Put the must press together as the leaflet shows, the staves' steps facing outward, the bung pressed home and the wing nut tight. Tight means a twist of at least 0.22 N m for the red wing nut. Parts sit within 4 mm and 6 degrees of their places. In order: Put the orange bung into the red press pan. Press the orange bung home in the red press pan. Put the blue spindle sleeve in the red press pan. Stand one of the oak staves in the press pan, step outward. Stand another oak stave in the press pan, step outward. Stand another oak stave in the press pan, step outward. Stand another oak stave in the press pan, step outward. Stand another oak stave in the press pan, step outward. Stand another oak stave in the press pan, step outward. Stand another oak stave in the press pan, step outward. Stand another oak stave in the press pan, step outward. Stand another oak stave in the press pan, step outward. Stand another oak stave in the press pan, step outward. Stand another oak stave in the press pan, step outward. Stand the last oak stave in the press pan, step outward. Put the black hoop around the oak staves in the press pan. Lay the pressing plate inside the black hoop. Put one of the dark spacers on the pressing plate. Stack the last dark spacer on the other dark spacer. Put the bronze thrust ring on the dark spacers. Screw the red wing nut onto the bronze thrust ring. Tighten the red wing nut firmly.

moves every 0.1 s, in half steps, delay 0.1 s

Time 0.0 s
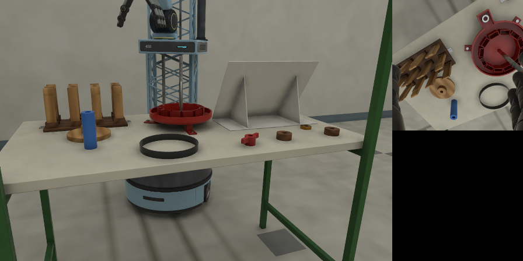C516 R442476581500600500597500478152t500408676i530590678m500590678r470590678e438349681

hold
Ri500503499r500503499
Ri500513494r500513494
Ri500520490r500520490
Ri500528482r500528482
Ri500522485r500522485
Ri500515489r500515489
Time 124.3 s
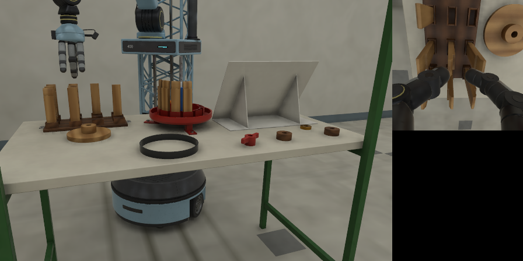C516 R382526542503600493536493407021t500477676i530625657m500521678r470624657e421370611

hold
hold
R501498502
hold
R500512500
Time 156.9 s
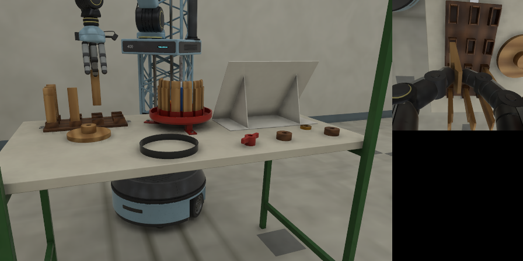C516 R397523562502600493536493407003t500485675i530609669m500512678r470608669e425359626

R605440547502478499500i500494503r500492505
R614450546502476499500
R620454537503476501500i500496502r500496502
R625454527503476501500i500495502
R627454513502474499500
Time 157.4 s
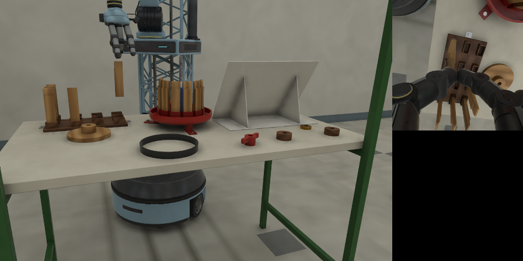C516 R422506573504600493552492415000t500489674i530601674m500507676r470598675e435348648

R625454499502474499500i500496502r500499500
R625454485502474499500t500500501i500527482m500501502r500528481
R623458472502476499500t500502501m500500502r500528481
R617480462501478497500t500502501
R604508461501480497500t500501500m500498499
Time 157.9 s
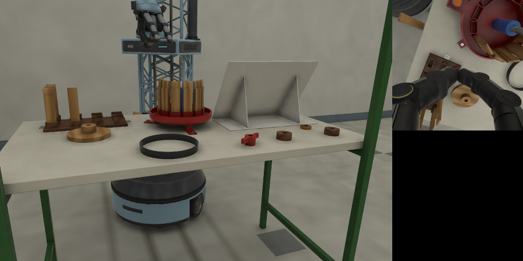C516 R453495572504600495570494429000t500488675i530616664m500509678r470617664e442345658

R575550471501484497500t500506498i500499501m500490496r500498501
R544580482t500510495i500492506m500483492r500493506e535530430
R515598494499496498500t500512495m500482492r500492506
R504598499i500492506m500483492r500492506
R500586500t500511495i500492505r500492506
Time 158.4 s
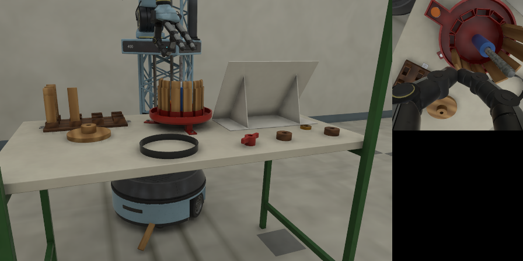C516 R470507566505600496577494437000t500489676i530617663m500507677r470618662e450351643

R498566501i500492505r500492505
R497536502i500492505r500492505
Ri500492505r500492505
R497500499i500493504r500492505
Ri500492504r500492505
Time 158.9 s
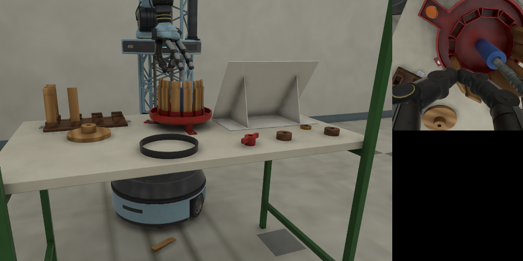C516 R470521566505600496577493437000t500489676i530606670m500507678r470607670e452357632

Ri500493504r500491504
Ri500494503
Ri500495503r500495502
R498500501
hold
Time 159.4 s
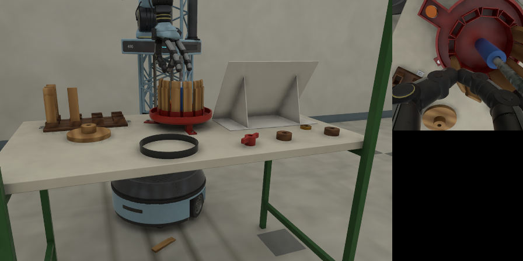C516 R470521566506600496577493437000t500489676i530597675m500507678r470595676e452357632

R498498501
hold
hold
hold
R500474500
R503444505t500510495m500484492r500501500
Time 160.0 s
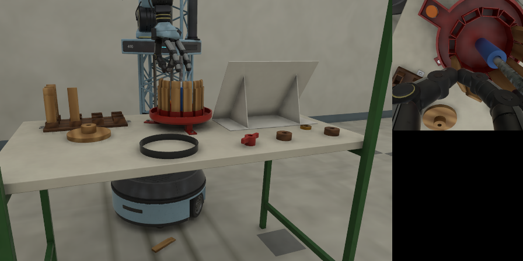C516 R470521566506600496577493437000t500489676i530595676m500507678r470594676e452356632

R518414516501500502500t500500498i500508496m500496496r500508496
R534402532503500505500t500480501i500517491m500519501r500517491
R548402542506500508500t500474501i500527483m500534501r500527483
R551410547507500507500t500469501i500523484m500534502r500522485
R544430540506500505500i500513490r500514489
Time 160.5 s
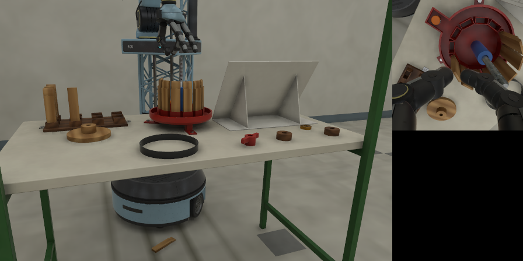C516 R475502572503600497577496437021t500477676i530611668m500521678r470611668e450349650

R531450527505500504500i500506495
R517474515r500504496
hold
hold
Rr500503497
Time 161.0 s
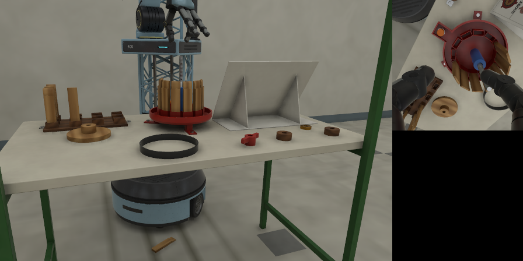C516 R482490578500600500577500437064t500455676i530624658m500543678r470622660e449346659

hold
B496500500
B484500500
Rr500503497 B469500501
B461500504
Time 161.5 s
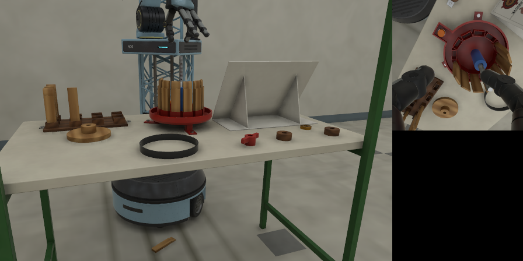C516 R482491579500600500577500436064t500455676i530624658m500543678r470621661e450346661

B465500506
Rr500503497 B480500505
B490500501
Rr500503497 B489500492
Rr500503497 B478500481
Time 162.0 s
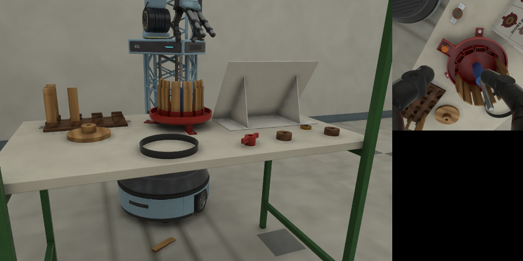C516 R489491592500600500577500437064t500455676i530624658m500543678r470619662e456346673

Rr500503497 B468500474
Rr500503497 B458501468
R498500501 B450501461
Rr500505496 B443502455
B437502450
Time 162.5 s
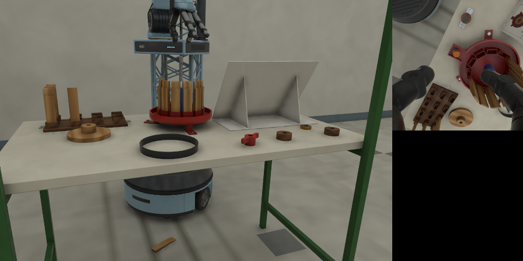C516 R483491603500600500571500429064t500455676i530624658m500543678r470616665e459346687

R499500498 B431503445
Rr500505496 B428503442
Rr500504496 B426504439
B426504440
Rr500504496 B426504441
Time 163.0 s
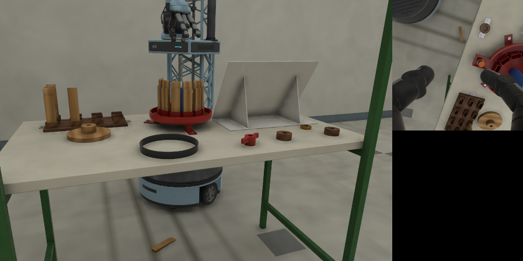C516 R478491628500600500556500417064t500455676i530624658m500543678r470622660e470346715

B429503444
B433503446
B439503450
B446502455
R500500500 B454502463
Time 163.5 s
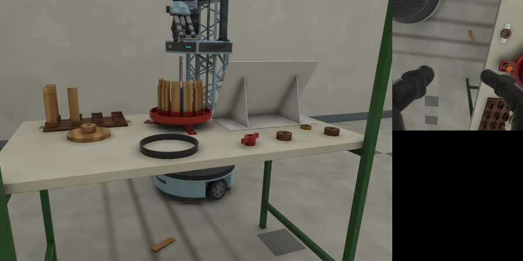C516 R477491654500600500539500408064t500455676i530624658m500543678r470621660e486346741

Rr500505496 B463501470
B472501478
Rr500503497 B482501487
R502500499
hold
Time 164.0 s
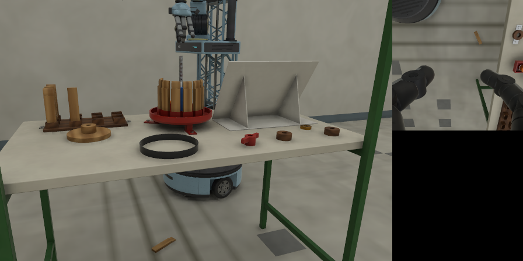C516 R479490667500600500530500405064t500455676i530624658m500543678r470625657e497346753

hold
hold
hold
hold
hold
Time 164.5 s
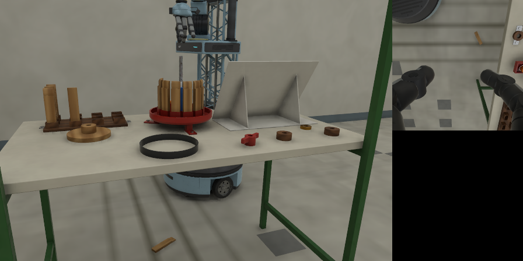C516 R480490667500600500530500405064t500455676i530624658m500543678r470625657e497346753

R500500500
hold
hold
B500500500
R500510500e500510500
R500524500e500526500
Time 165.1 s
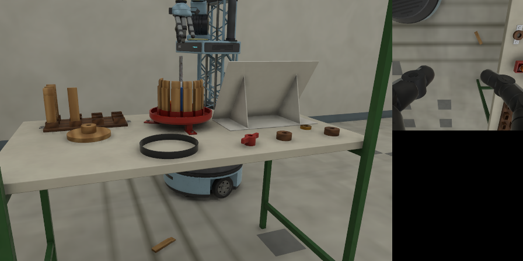C516 R479491667500600500529500404064t500455676i530624658m500543678r470625657e497346753

R500542500e500540500
R500552500e499546496
R499556503e500548493
R498550501e501546497
R500546500e500546500
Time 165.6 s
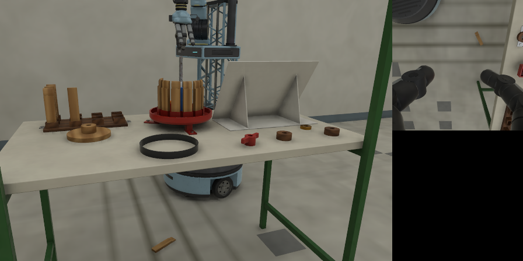C516 R479501667500600500529500404064t500455676i530624658m500543678r470625657e497355752

R500544500e498546501
R501546502e500546500
R501544502e501544502
R500536500e502542506
R500520500e500532510
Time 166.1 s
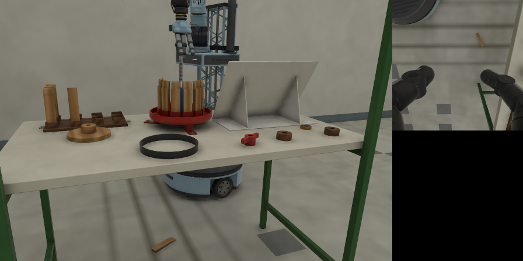C516 R480513667500600500530500404064t500455676i530624658m500543678r470625657e497366751

hold
hold
hold
hold
hold
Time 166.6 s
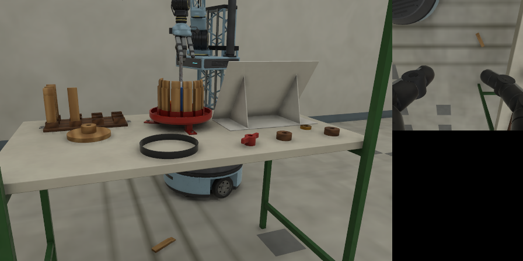C516 R480515667500600500530500404064t500455676i530624658m500543678r470625657e497370753

R498502501
R500510500e502508499
R500518500e502518499
R500520500e501522502
hold
